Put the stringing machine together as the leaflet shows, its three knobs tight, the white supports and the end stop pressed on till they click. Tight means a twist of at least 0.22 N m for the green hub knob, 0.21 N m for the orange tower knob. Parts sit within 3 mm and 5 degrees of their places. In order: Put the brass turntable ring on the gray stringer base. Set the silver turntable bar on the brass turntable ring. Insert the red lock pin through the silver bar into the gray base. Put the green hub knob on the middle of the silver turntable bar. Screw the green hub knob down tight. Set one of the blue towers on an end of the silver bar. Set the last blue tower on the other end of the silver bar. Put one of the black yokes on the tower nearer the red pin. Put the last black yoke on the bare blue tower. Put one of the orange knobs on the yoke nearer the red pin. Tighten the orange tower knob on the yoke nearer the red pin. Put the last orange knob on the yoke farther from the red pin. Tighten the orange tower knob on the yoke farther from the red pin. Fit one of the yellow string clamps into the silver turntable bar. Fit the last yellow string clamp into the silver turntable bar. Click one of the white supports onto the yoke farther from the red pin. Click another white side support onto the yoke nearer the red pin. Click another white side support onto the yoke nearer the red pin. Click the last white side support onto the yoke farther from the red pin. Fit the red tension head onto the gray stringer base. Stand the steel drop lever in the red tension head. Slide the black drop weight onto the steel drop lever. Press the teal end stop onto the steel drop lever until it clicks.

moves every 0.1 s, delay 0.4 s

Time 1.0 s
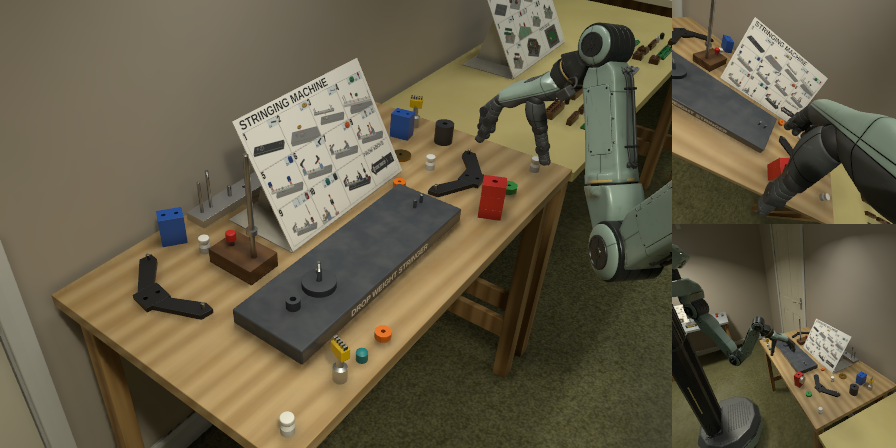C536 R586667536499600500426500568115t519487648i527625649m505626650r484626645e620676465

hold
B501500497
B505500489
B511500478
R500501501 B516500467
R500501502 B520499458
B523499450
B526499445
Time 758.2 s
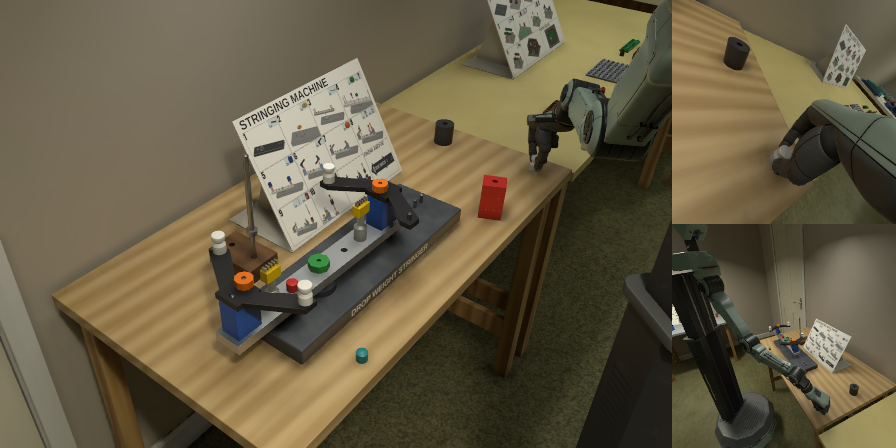C536 R626720614500600500495500600005t520540648i521576650m508552584r486549575e620637503

R500481500e501479501
R500480500e501479500
R500479500e500479500
R500481500e501479501
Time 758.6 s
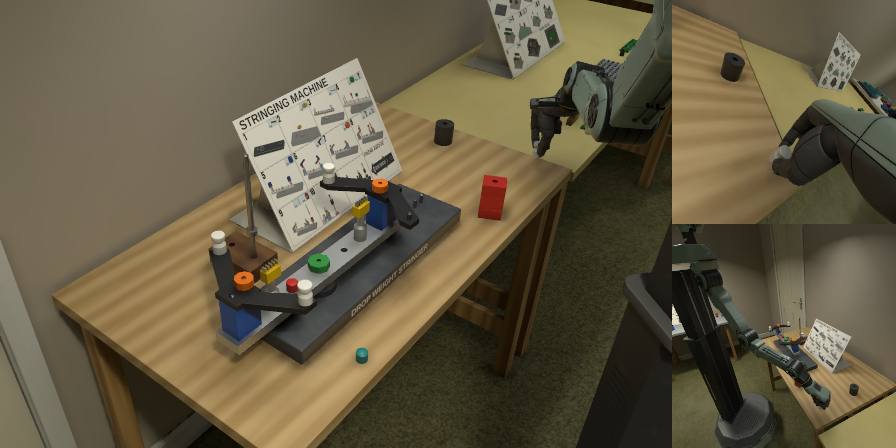C536 R626710614500600500495500600005t520540648i521576650m508552584r486549575e620631502

R500487500e501479502
R500495500e501488502
hold
hold
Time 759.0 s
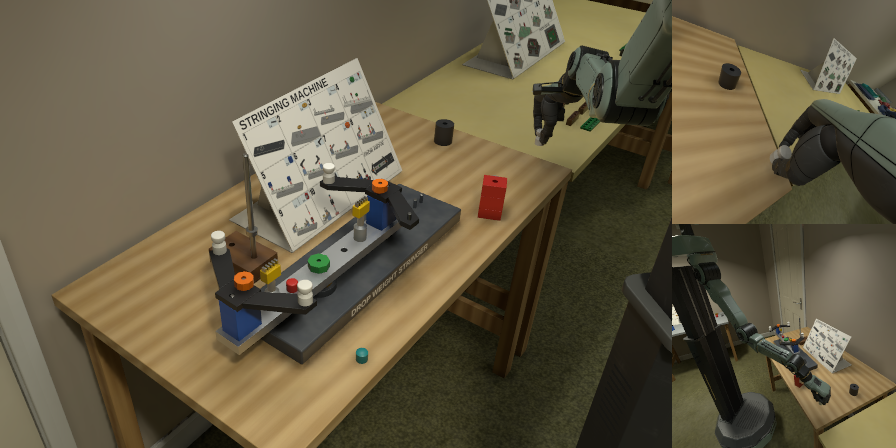C536 R626702614500600500495500600005t520540648i521576650m508552584r486549575e620622502

hold
hold
R498499497500498500500
R494498493500497500500
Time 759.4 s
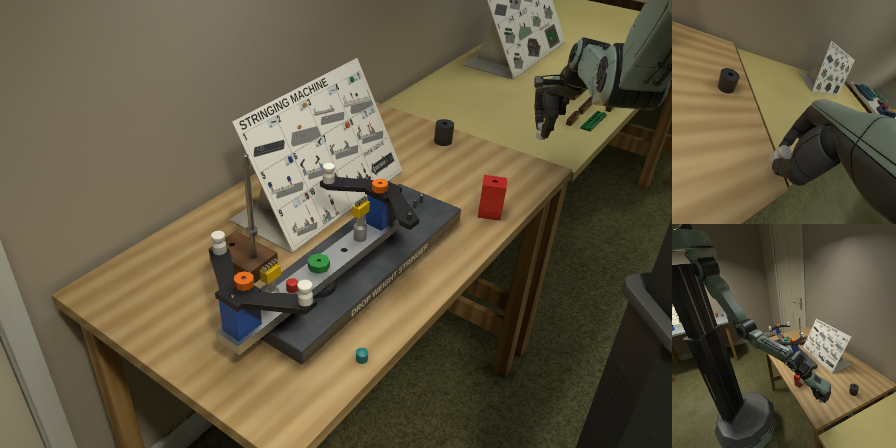C536 R626699614500600500495500600005t520540648i521576650m508552584r486549575e620617503

R489496487500495500500t502504499
R484495481500491500500
R479493474500488501500
R475492469500487501500
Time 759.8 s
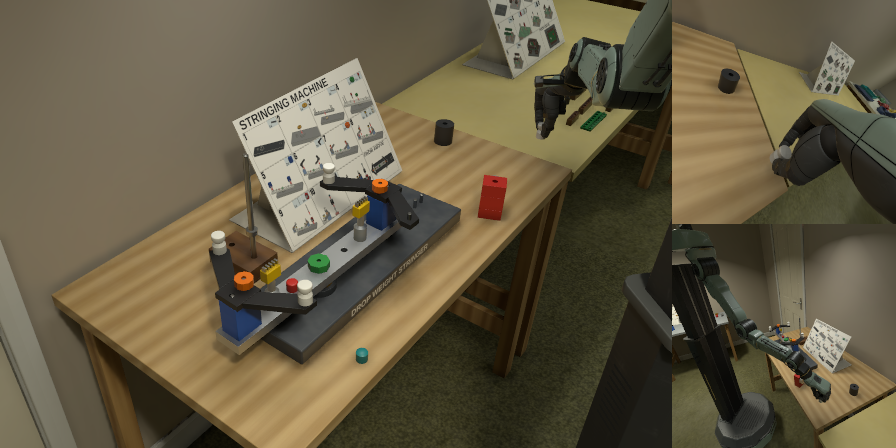C536 R626698613500600500494500600005t520540648i521576650m508552584r486549575e620617502

R473491467500485500500
R472491466500484500500
R472491466499484501500
R472491466499485501500
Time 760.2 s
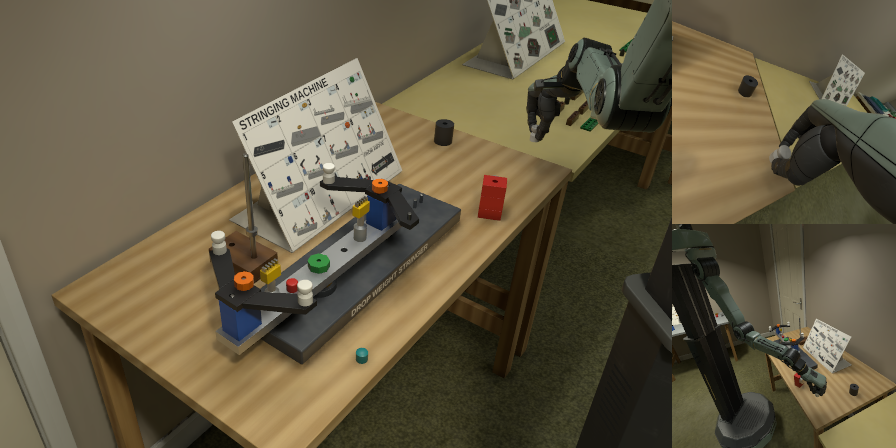C536 R618695604500600500479500598005t521539648i521575650m508552584r486549575e617625489

R471490466499485501500
R471490465499484501500
R471490465499484501500
R471490466499484501500
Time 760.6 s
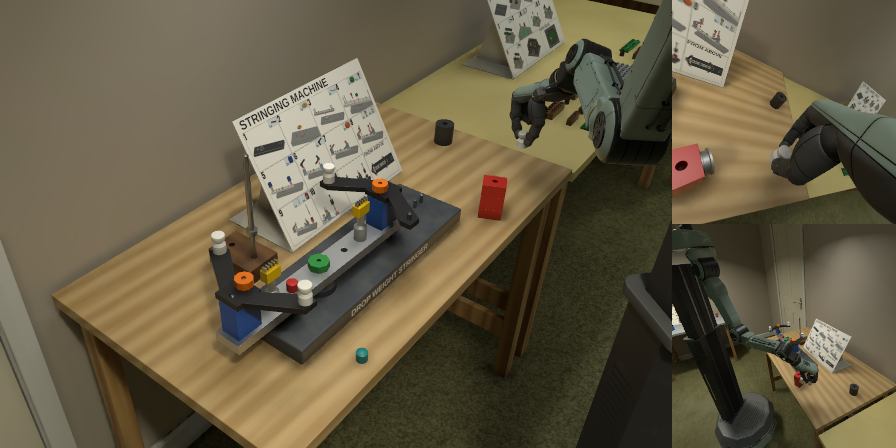C536 R607692590500600501459499591005t521539648i521575650m508552584r486549575e614630479

R471490466499484501500t500504499
R471490465499484501500
R472491465499484501500
R472492465499484500500
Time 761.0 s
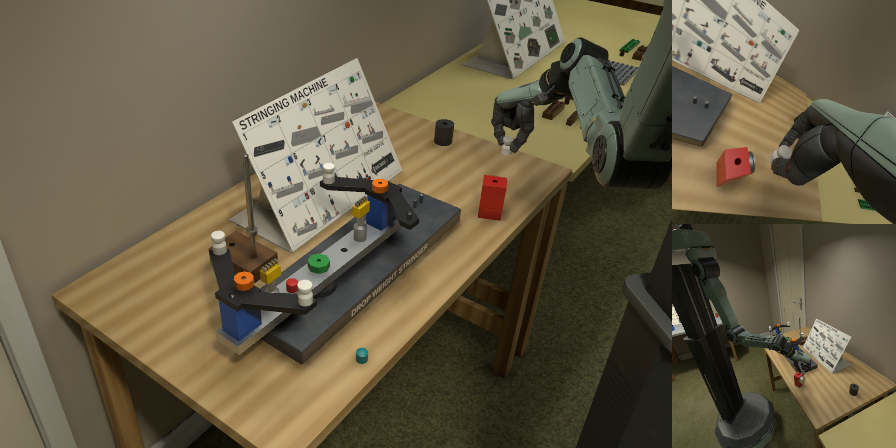C536 R595687575500600501439499580005t521539648i521575650m508552584r486549575e612634468

R471491466499485500500
R471491466499485501500
R471491466499484501500
R470490466499484501500
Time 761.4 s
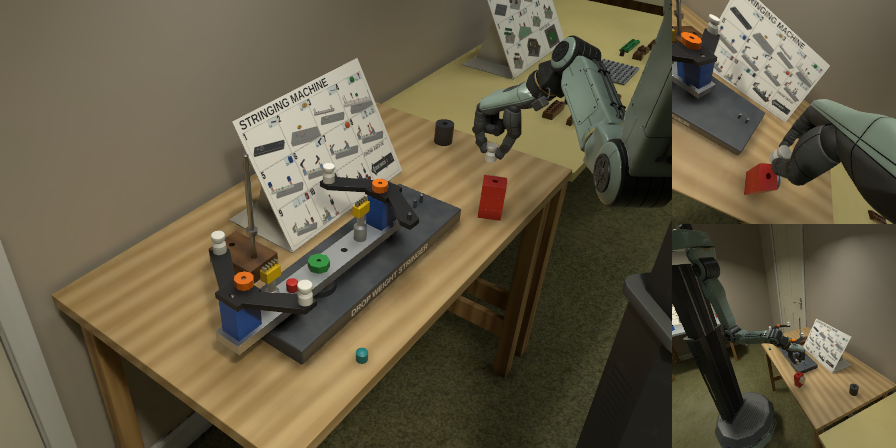C536 R583683560499600501422499563005t521539648i521575650m508552584r486549575e610636459

R470490465498484501500
R470490465498484501500
R471491465499484501500
R472491466499484501500
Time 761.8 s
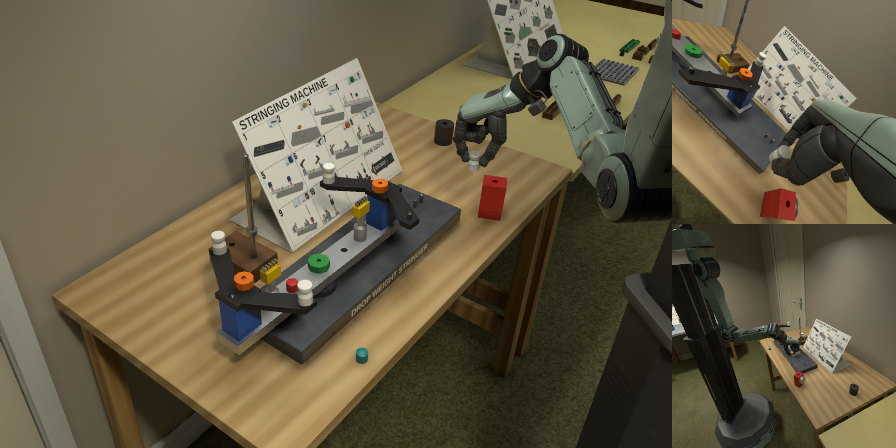C536 R570679544499600501410499543005t521539648i521575650m508552584r486549575e609636451

R472490466499485501500t499504499i501495498
R472491465499485501500t499505499i501494498
R472494466499486502500
R472496469499488502500t501508498i501493498m500500499r500500499
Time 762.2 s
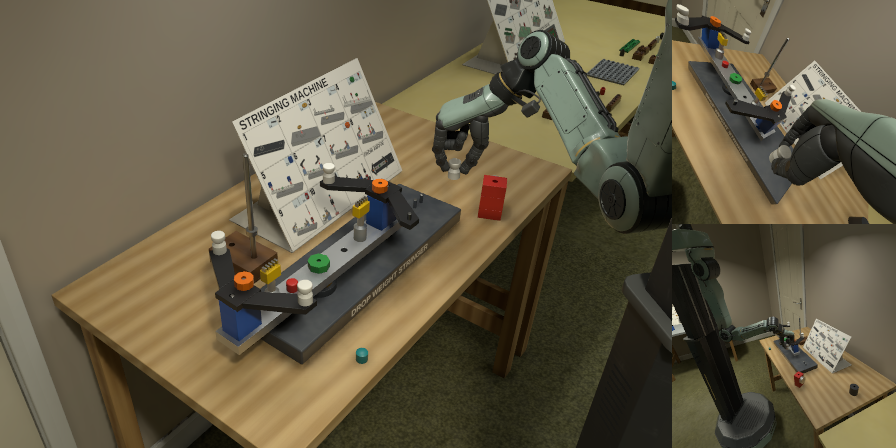C536 R557674529499600500402499520005t521539648i521575650m508552584r486549575e609637447

R476499473499492501500t501509498i501492498
R482503479499495500500t501509498i501491498m500500498r500500498
R488504486t501510497i501489497
R492503492t501511497i502488497r500501499
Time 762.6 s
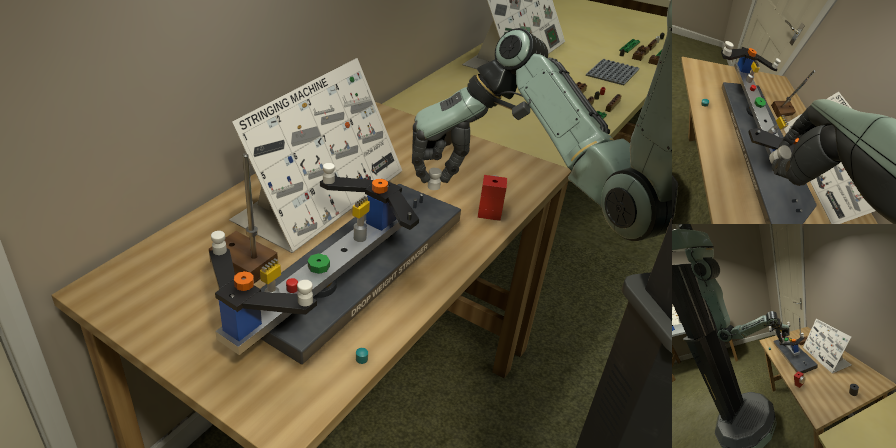C536 R545671514498600500400498498005t519539648i521575649m508552584r486549575e610637444

Rt501512496i502487496m500500499r500501499
R499501500t501513496i502486496m500501498
R500501500500500501500t502515496i502485496r500500499
R500500500t502516495i502484495r500500499
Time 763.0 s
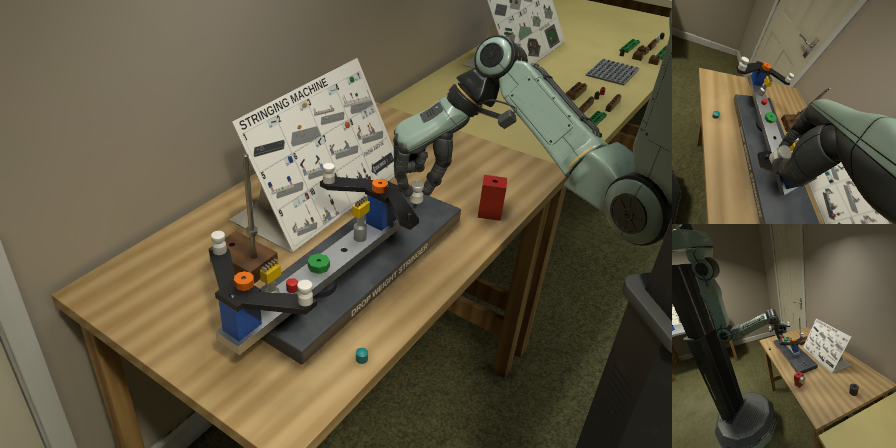C536 R537671504498600499401498489004t520540648i521574649m508552582r486549573e611637442

Rt503517495i503483494m500500499r500500498
Rt502518494i503482493m500500499
R499501500t502520494i503481493m500500498r500501499
R499503500
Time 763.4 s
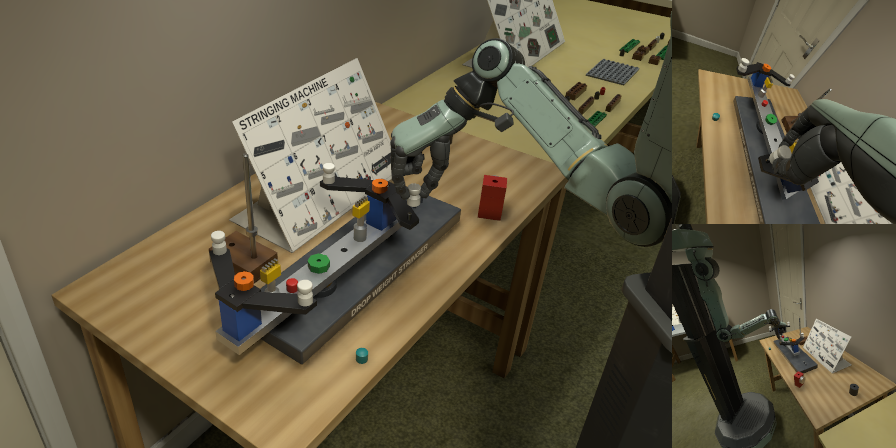C536 R536672503498600499401498489004t519540648i521574650m509553581r486550572e611637442

R499504500t503522493i503480493r500501499
R499505500499500500500t504523492i504479492m500500499
R498506499
R498506500t504524491i504477491m500500498r500500499
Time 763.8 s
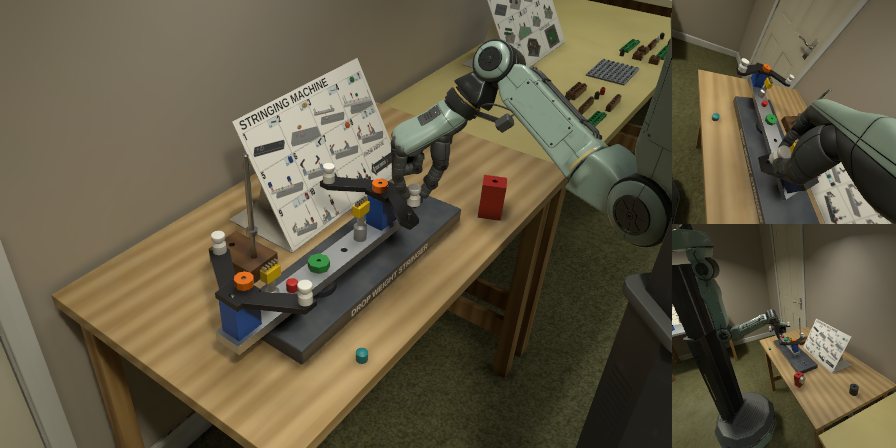C536 R536672503497600499401497489003t519541648i521573649m509553579r486550570e611637442

R498507500
R498506500
R498504500
R499502500
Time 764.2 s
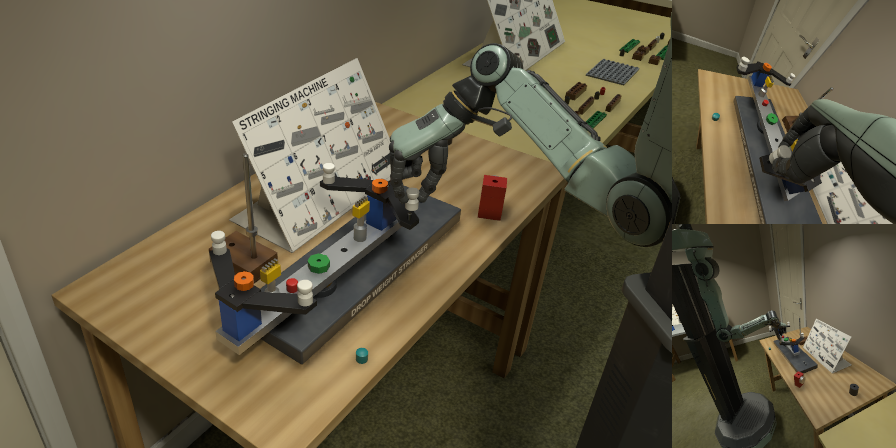C536 R535674503497600498401497489003t520541648i522573650m509553578r486551569e611637442

R499501500
R500501500
hold
hold
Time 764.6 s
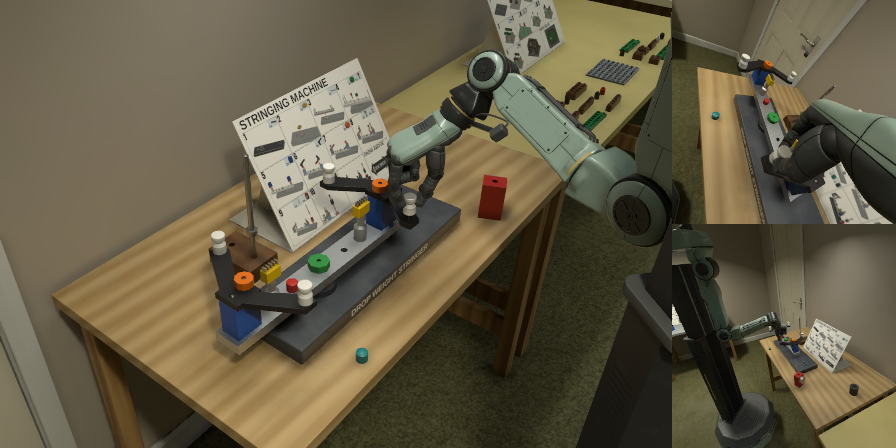C536 R534677503497600498401497489003t520541648i521573650m509553576r486551568e611637442

hold
hold
R500500500500500499500
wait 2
R500501500
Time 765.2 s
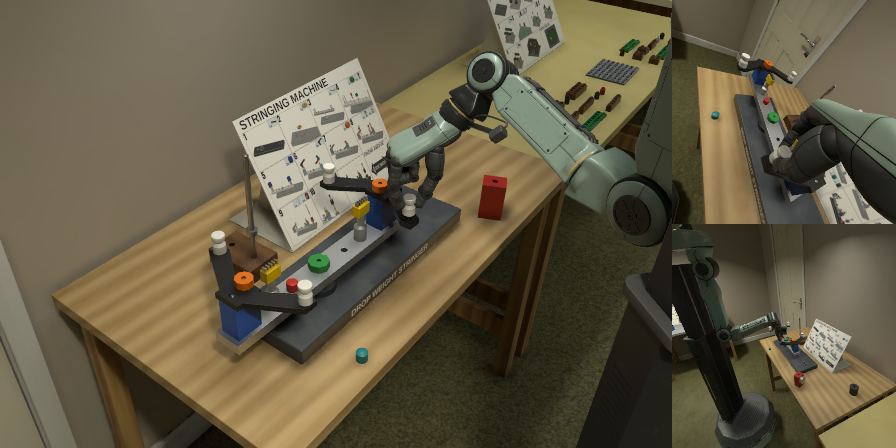C536 R534677503497600498401497489003t520541648i521573650m509553576r486551568e611637442

R500502500
R501503500
R501504500
R500505500
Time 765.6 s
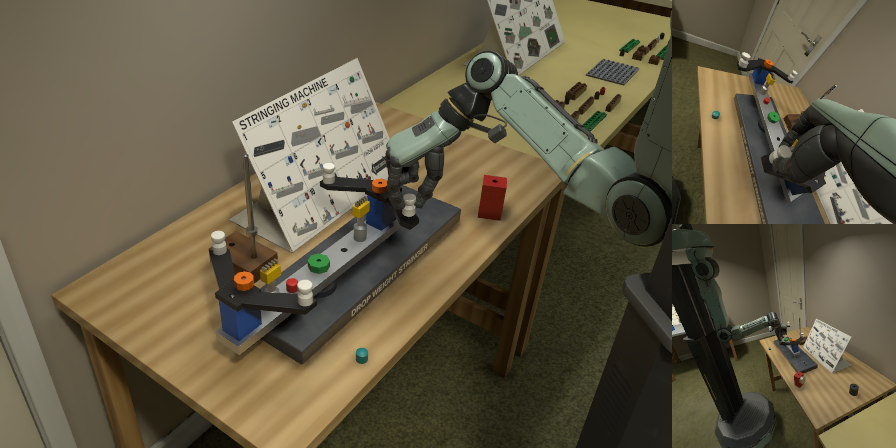C536 R534677503498600498401498489003t520541648i521573650m509553576r486551568e611637442

R500500500
hold
hold
hold
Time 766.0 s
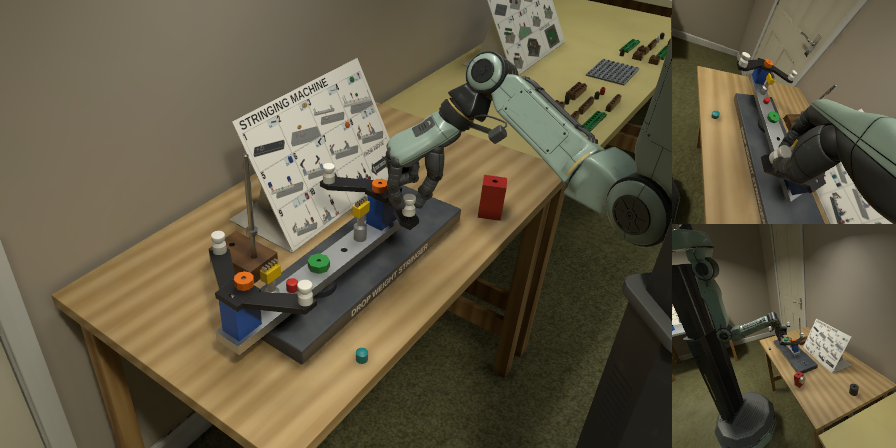C536 R534677503498600498401498489002t520542648i521573650m509553576r486551568e611637442

hold
hold
hold
hold
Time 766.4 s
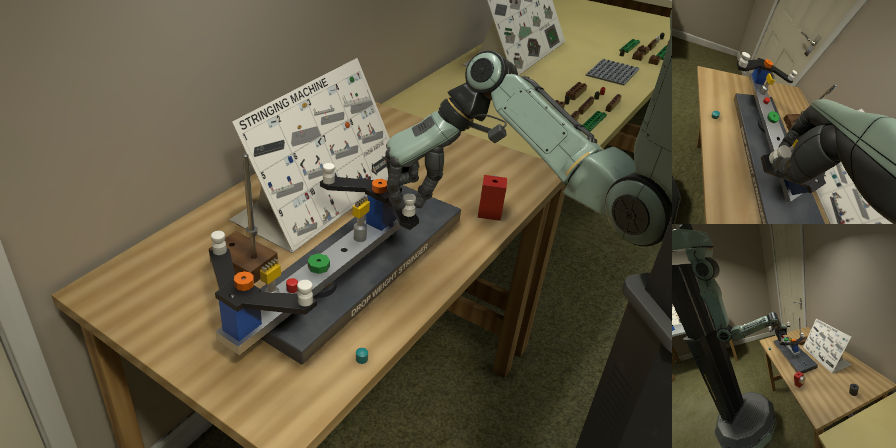C536 R534677503498600498401498489002t520542648i521573650m509553576r486551568e611637442

R501500500
R501500499
R501500499
hold
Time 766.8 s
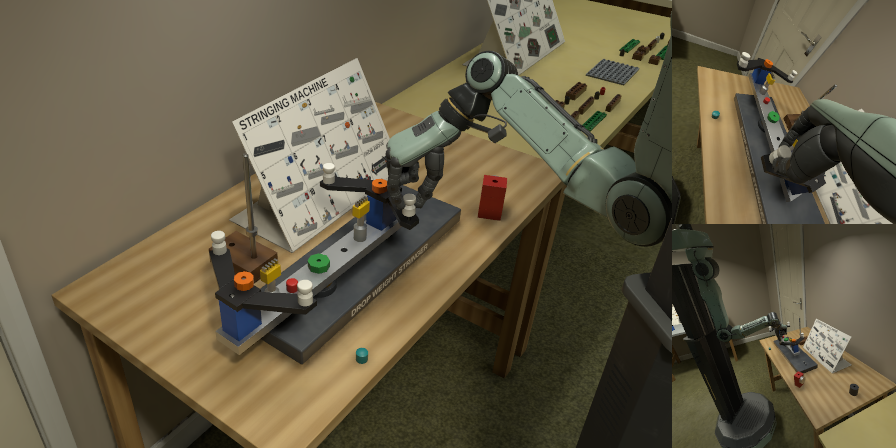C536 R534677503498600498401498489002t520542648i521573650m509553576r486551568e611637442

hold
R500500500
R500501500
R500502500
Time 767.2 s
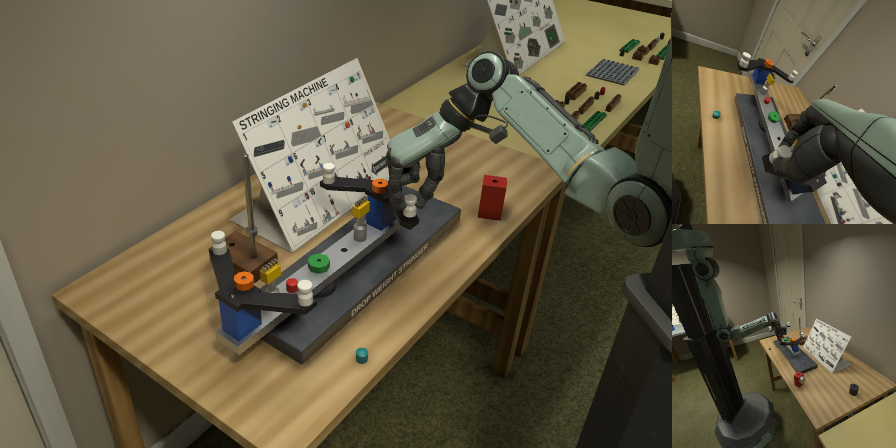C536 R535677503498600498401498489002t520542648i521573650m509553576r486551568e611637442

R500502500
R500502500
R500502500
R500502500
R500502500
R500503500
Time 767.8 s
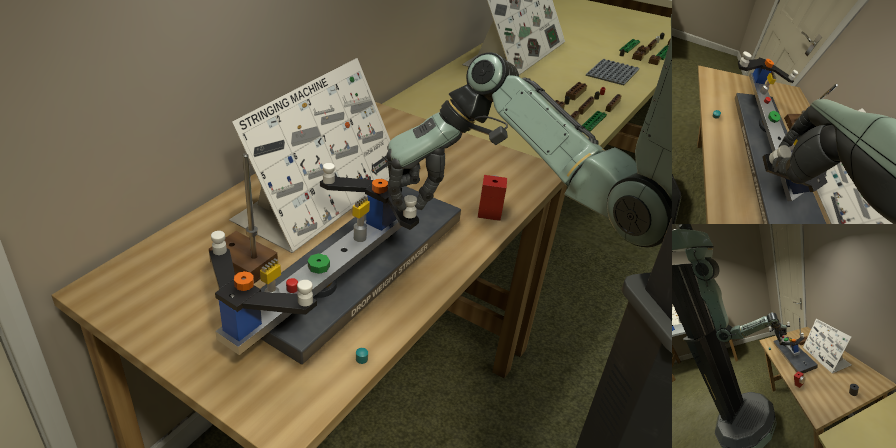C536 R535678503498600498401498489002t520542648i521573650m509553576r486551568e611637442

R500503500
R500502500
R500502500
R500502500
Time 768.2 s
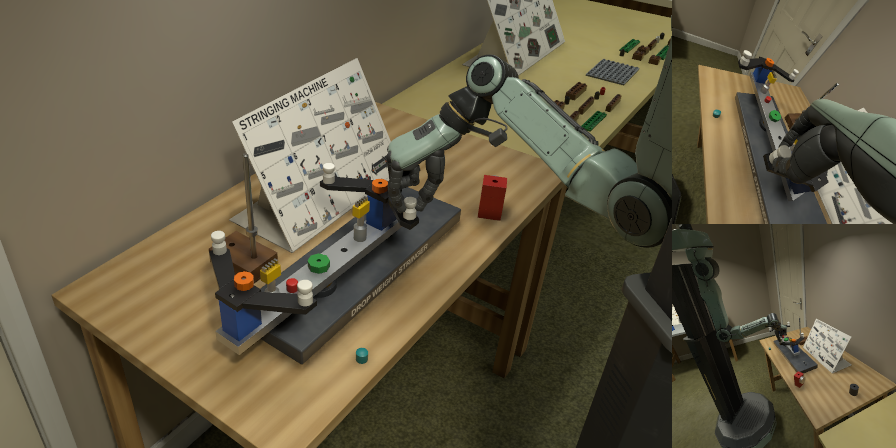C536 R535679503498600498401498489002t520542648i521573650m509553576r486551568e611637441

R500502500
R500503500
R500503500
R500504500
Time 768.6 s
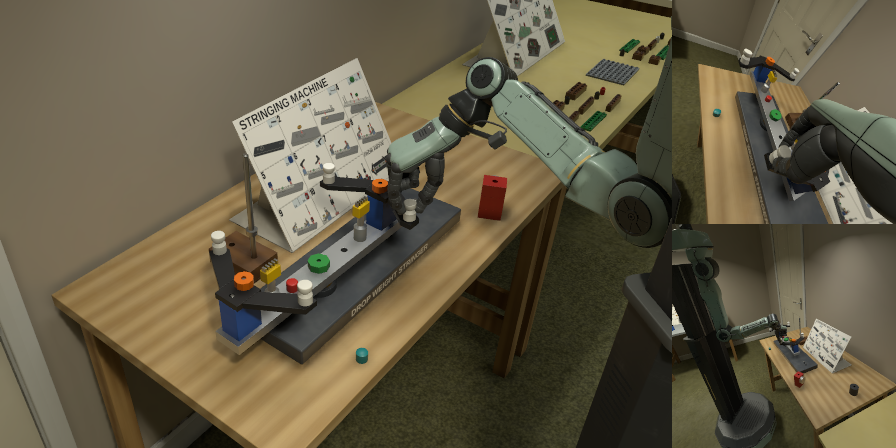C536 R535680503498600498401498489002t520542648i521573650m509553576r486551568e611637441

R500505500500501499500
R500500500500500500500
hold
hold
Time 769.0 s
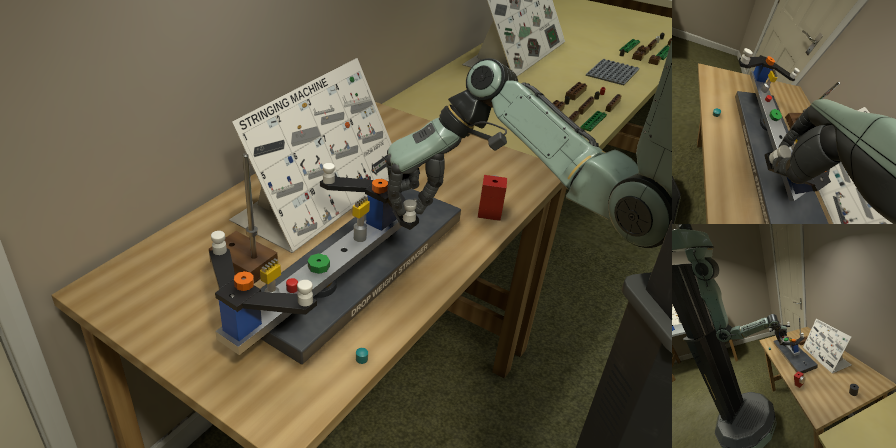C536 R535681503498600498401498489002t520542648i521573650m509553576r486551568e611637441

hold
hold
hold
R500500500500500499500
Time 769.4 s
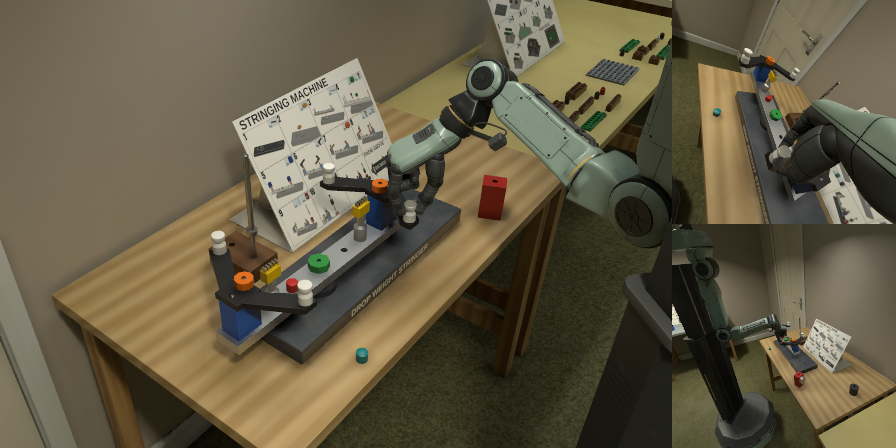C536 R535681503498600498401498489002t520541648i521573649m509553576r486551568e611637441

hold
R500500501t505523491m500501499r500501499
R500500502
hold
R500499502500499499500
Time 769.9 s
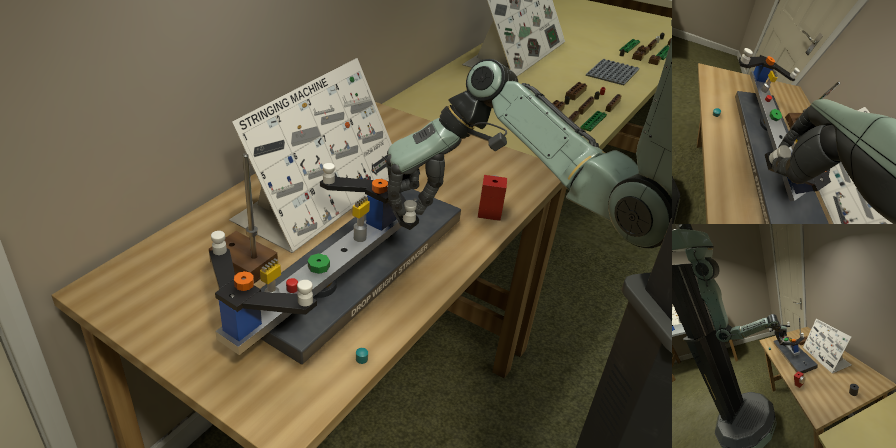C536 R535681503498600498401498489002t520541648i521573649m509553576r486551568e611637441

hold
R499500502
R500500503
R500499503500500500500
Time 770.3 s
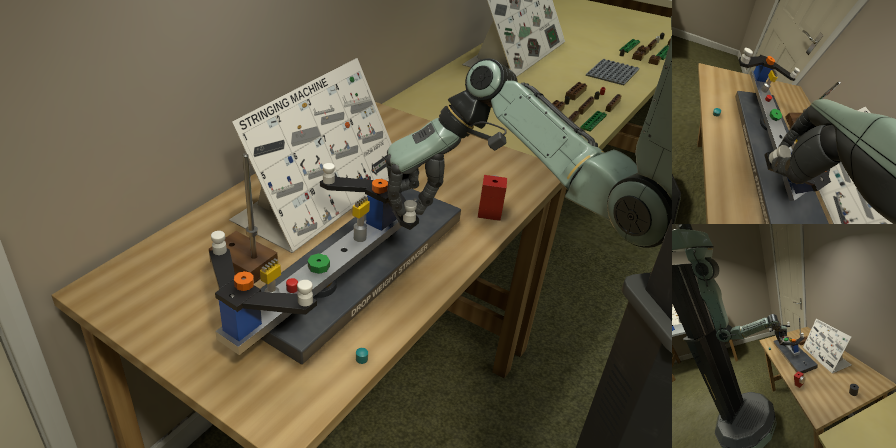C536 R535681503498600498401498489003t521541648i521573649m509554575r486552568e611637441

Rt502524492
R500500501
hold
hold
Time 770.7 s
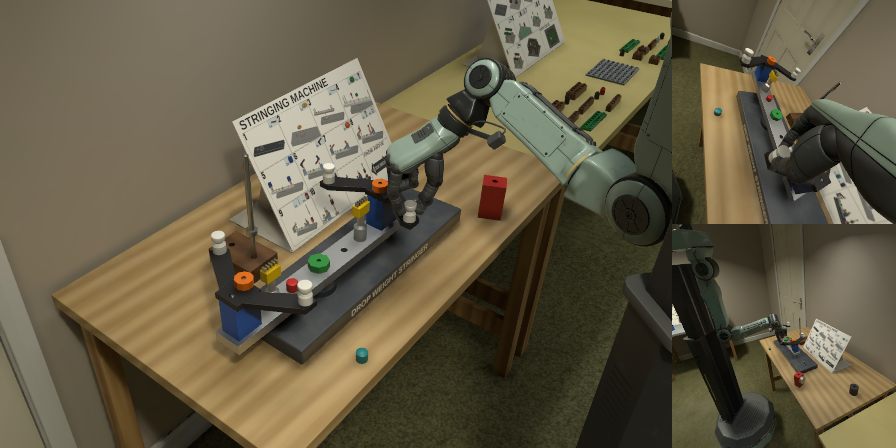C536 R535681504499600498401498488003t522541648i521573649m509554575r486552568e611637442

hold
hold
hold
hold
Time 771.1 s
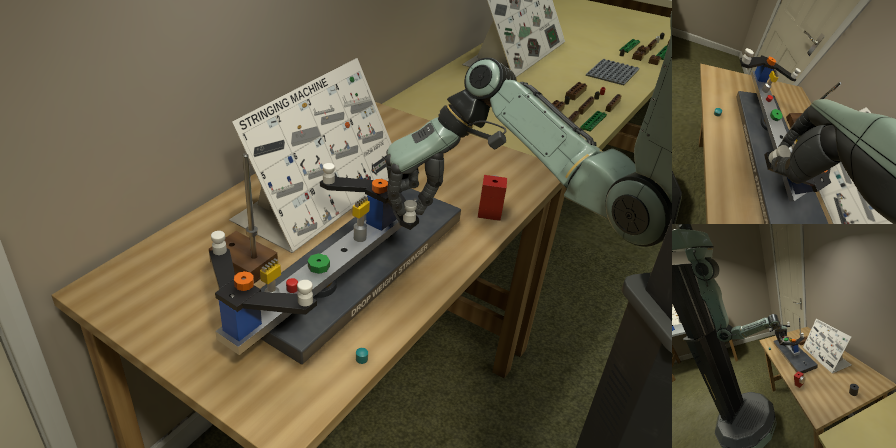C536 R535681503499600498401498488003t522541649i521573649m509554575r486552568e611637442

R499500502
R499500503
hold
R499501503
hold
Rt501524491
hold
hold
R499501504
hold
R499501505
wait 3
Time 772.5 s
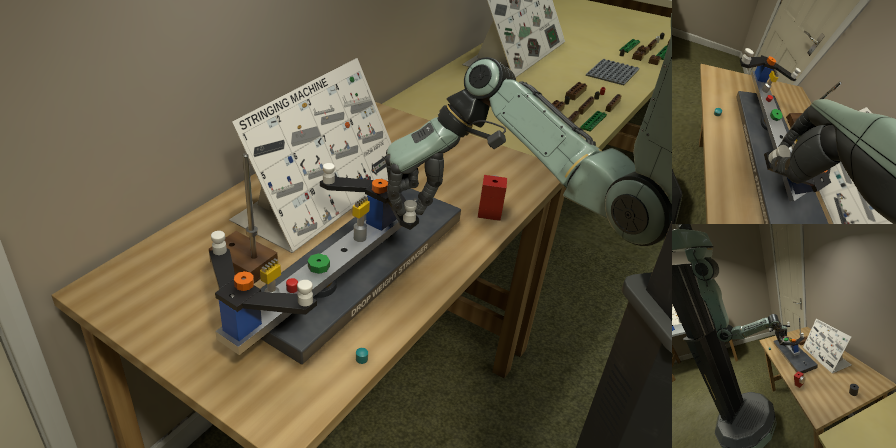C536 R535681504499600498401498488003t522541649i521573649m509554575r486552568e610637443

hold
hold
Rt500524491
hold
hold
hold
R498502506
hold
Rt499524491
R498502506
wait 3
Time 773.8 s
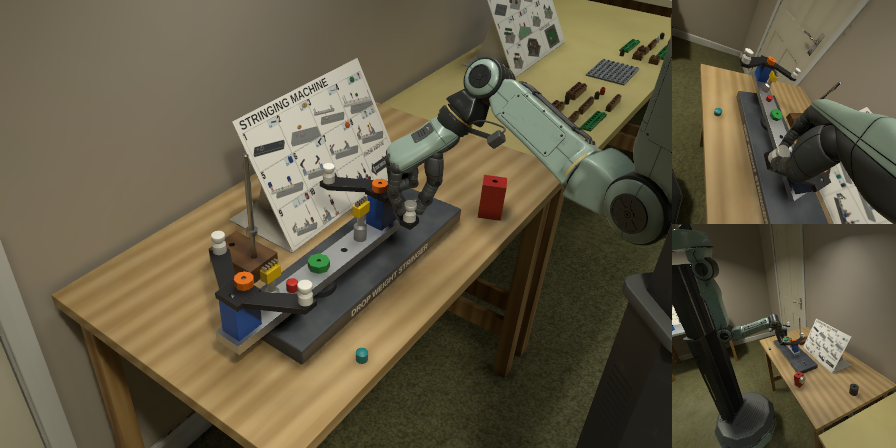C536 R535681504499600497401498488003t522541649i522572649m509554575r486552568e610637443

hold
hold
Rt498524491
hold
hold
hold
hold
hold
hold
hold
hold
Rt497524491
hold
hold
hold
hold
hold
hold
hold
hold
hold
hold
Rt496524491
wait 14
Rt495524491
hold
hold
hold
hold
hold
hold
hold
hold
hold
hold
hold
hold
hold
R499501505
R499501504
R499501503
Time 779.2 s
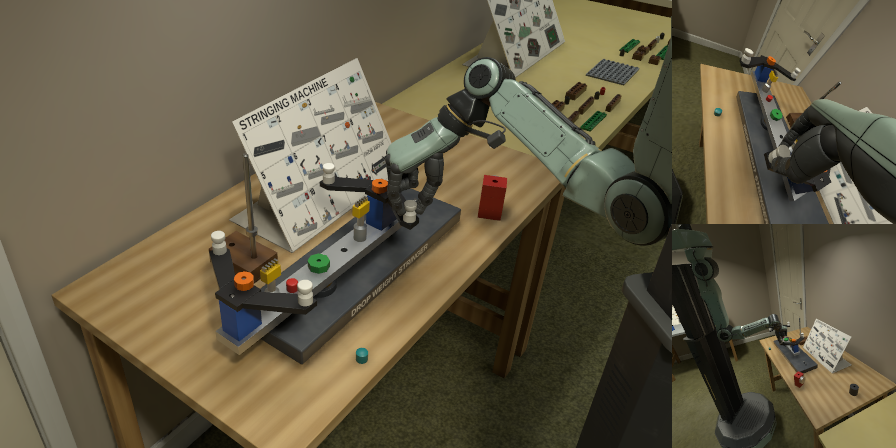C536 R535681504499600497401498488003t521541649i521572649m509554575r486552568e610637443

R500501502
R500500501
R500500500
hold
hold
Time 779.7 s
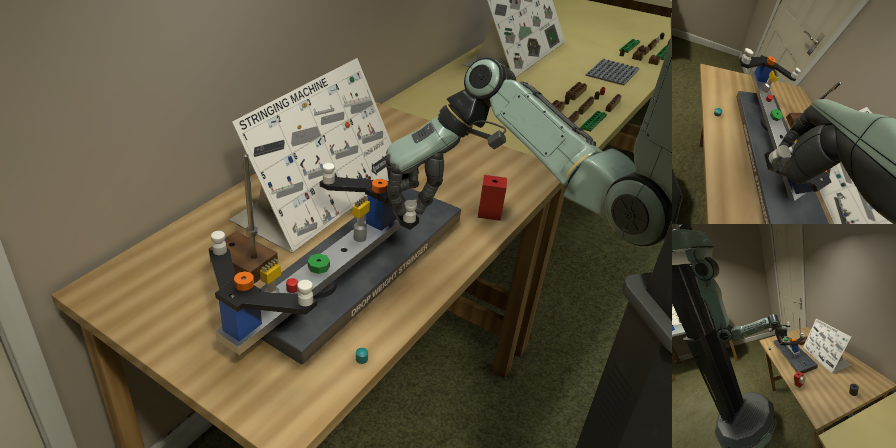C536 R535681503499600498401498488003t520541648i521573649m509554575r486552568e610637442

hold
hold
hold
hold
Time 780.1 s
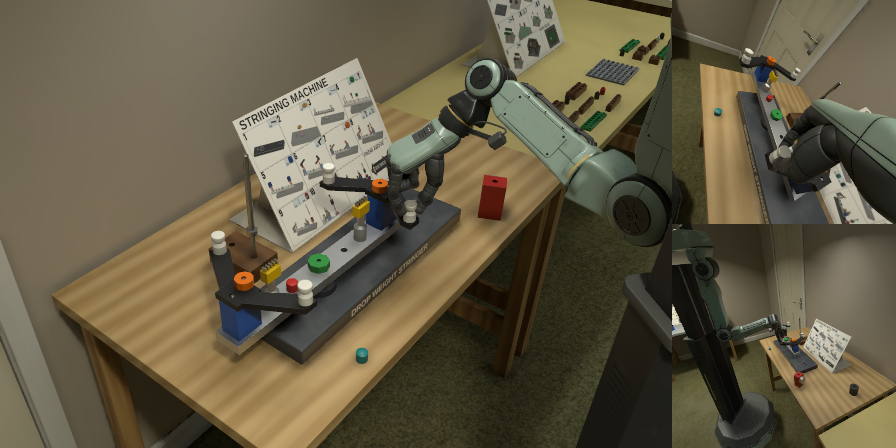C536 R535681503498600498401498488003t519542648i521573649m509554575r486552568e611637442

R500499501
hold
hold
Rt500524491
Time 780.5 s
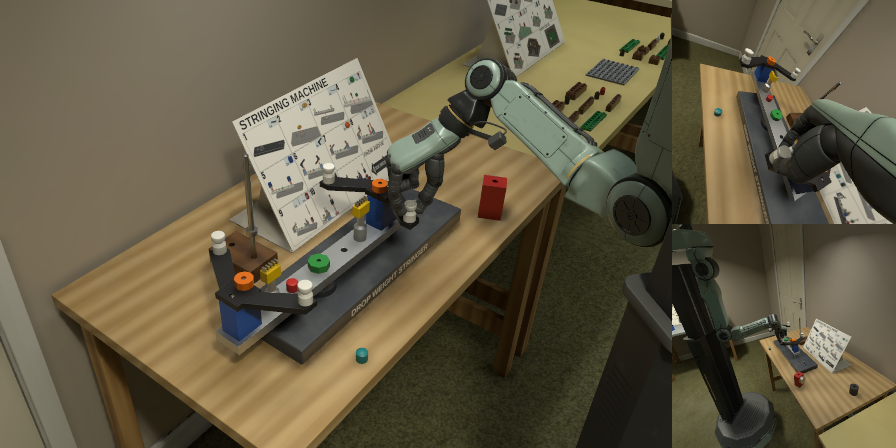C536 R535681503498600498401498488003t518542648i521573649m509554575r486552568e611637442

hold
R499498501
hold
hold
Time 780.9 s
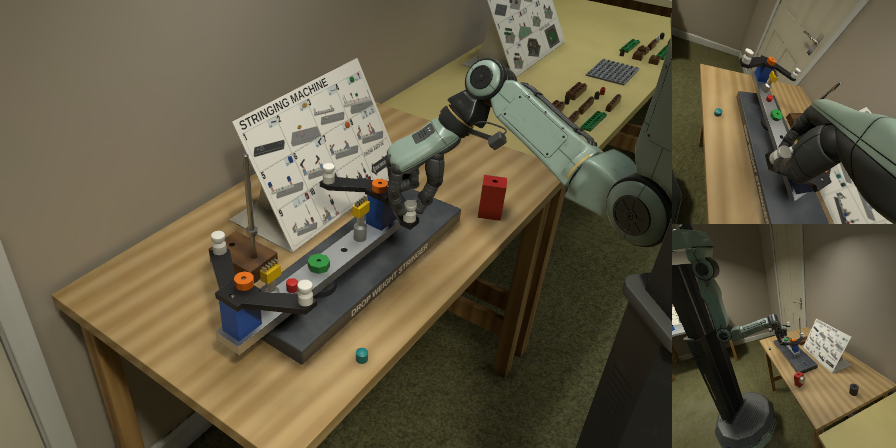C536 R535681503499600498401498488003t518542648i521573649m509554575r486552568e611637442

hold
hold
R500500500
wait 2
Rt502524491i504478492
Rt501515495i502486496
Rt500503499i500498499
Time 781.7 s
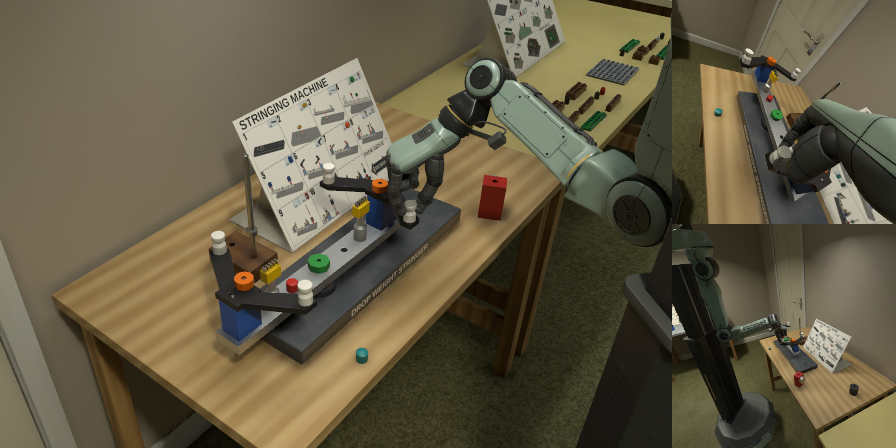C536 R535681503498600498401498488003t518542648i521573649m509554575r486552568e611637442

Rt500499500i500500499
Ri500501500
Rt500500499
Rt500500499i500501500
Rt500497500i500503500
Rt501490500i499509500m500500502r500498505
Rt501486500i498513500m500497509r500499506
Rt501491500i499508500m499498510r500499506
Ri500502500m499499509r500499506
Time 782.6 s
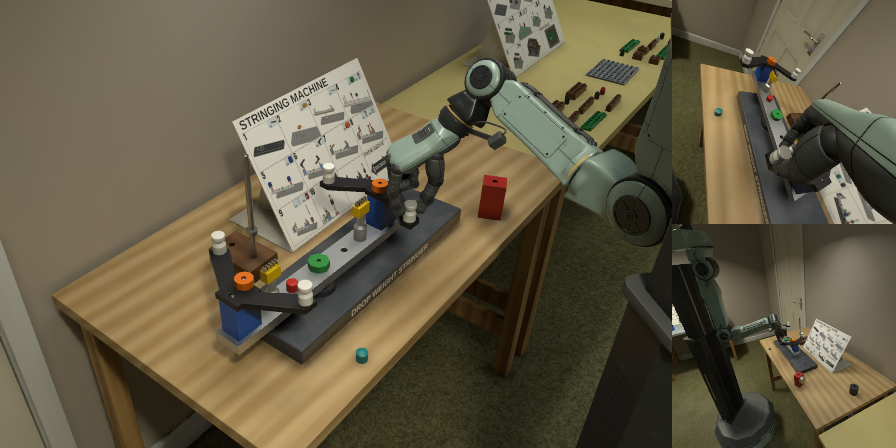C536 R535681503499600498401498488007t518539648i521575650m509554575r486552568e611637442

Rm499501506r500498505
Rm500500503r500498504
Rm500500502
hold
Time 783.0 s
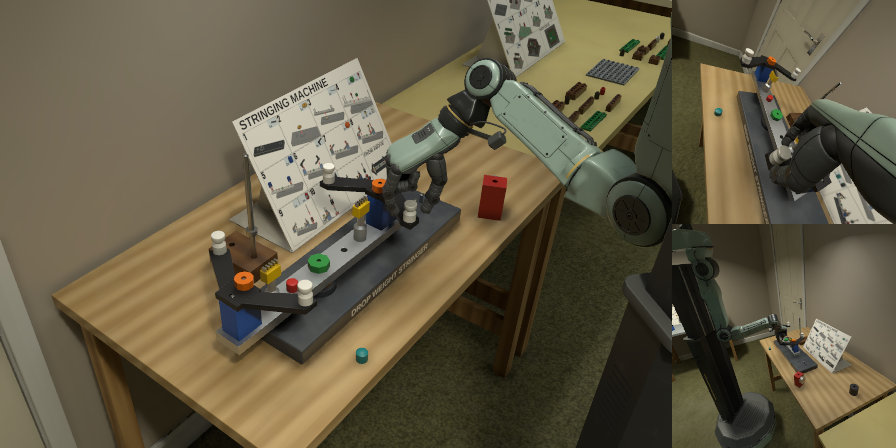C536 R535681503499600498401499488024t519526648i520587650m508552583r486551573e611637442

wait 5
R500496500t500496500i499504500
R500491501t500492500i499508500
R500485502t501489500i500510500
R502481503t501489500i500511500
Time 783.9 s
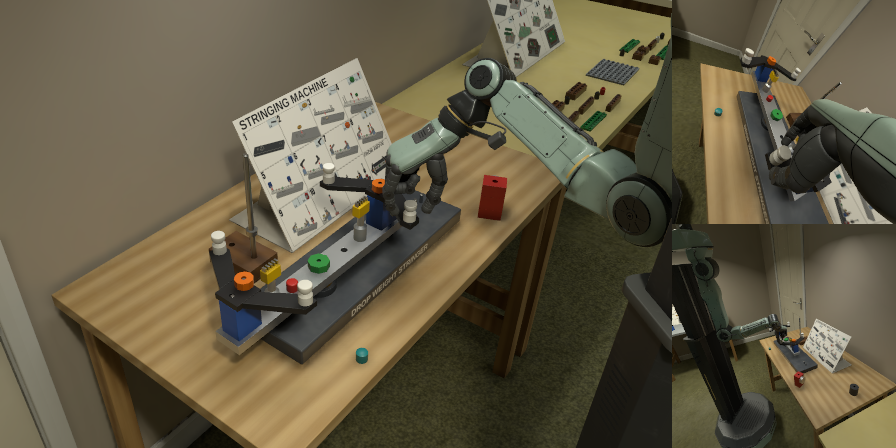C536 R535681503499600498401499488024t519526648i520587650m508552589r486548579e611637442

R507481507500501500500t500489500i500510500
R513483513500502500500t500489500i500510500
R518487520500503499500t500490500i500509500
R521490526500504499500
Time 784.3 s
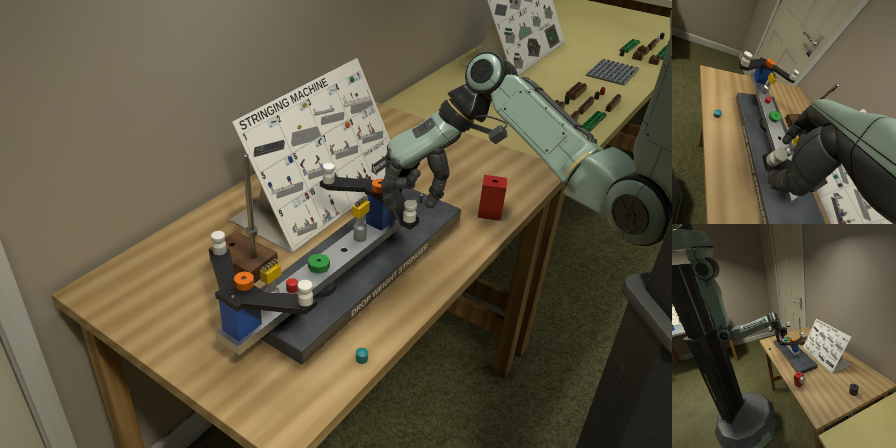C536 R535677504499600498401498488035t519519648i519594650m508552589r486548579e610637443

R524495529501504499500
R526499529501504499500
R526503529500505499500
R525507528500505499500
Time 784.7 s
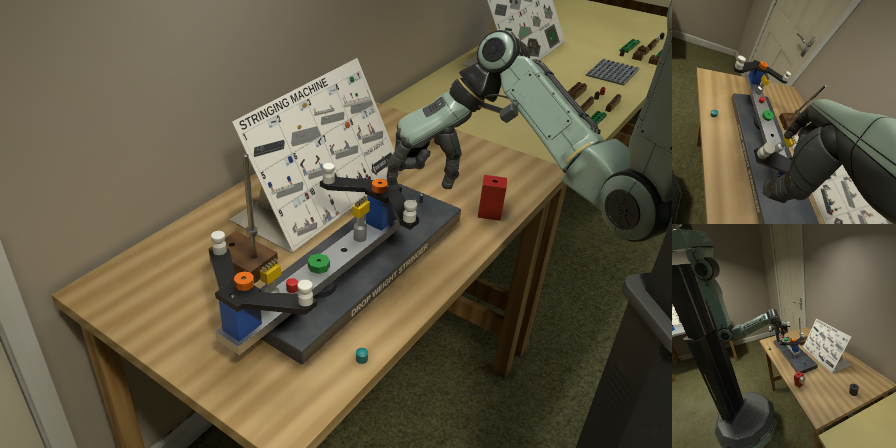C536 R541669510499600498400499492058t520503648i520609650m508552589r486548579e608637446

R524512528501505499500
R523516527501505499500
R524518526501505499500
R525517527501504499500
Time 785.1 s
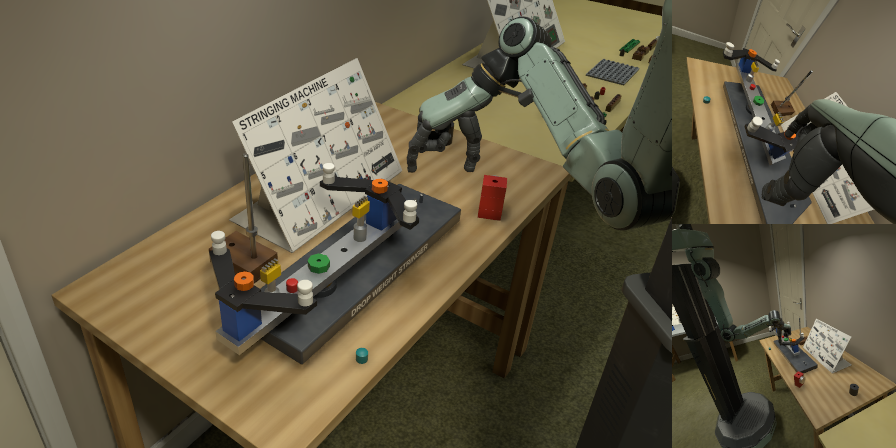C536 R551669522499600499400499498060t519502648i519610650m508552589r486548579e608636450

R525517527500504499500
R523517527500505499500
R523517527501505499500
R523516527501505499500
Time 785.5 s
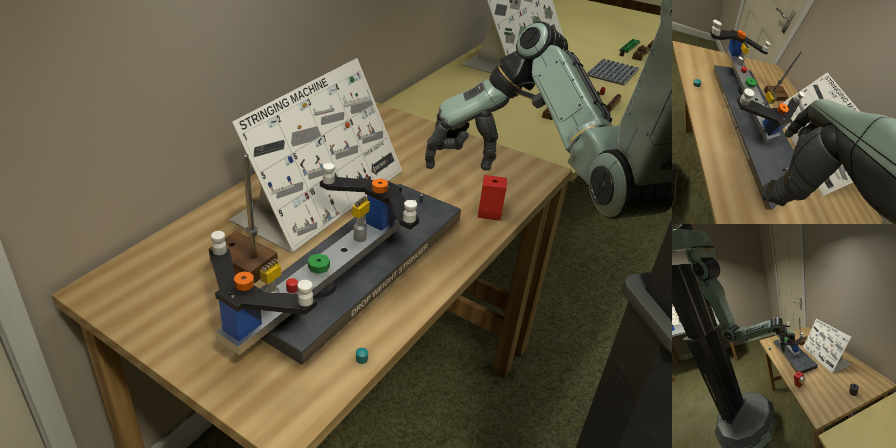C536 R561675534499600499400499505060t519502648i519610650m508552589r486548579e608636455

R523517527501505500500
R522517528501505500500
R522517527501505499500
R520516524501504499500
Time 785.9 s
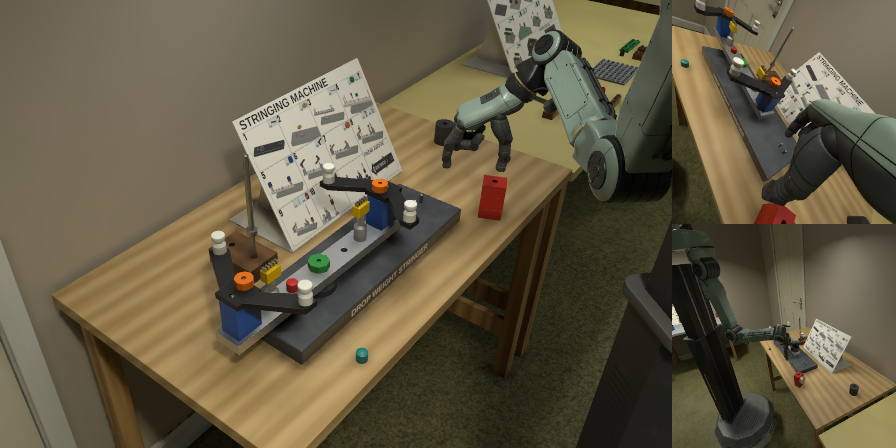C536 R572683546499600499401499512060t519502648i519610650m508552589r486548579e609635463

R518514520501504500500
R515510516500503500500
R510507510500502499500
R506504506
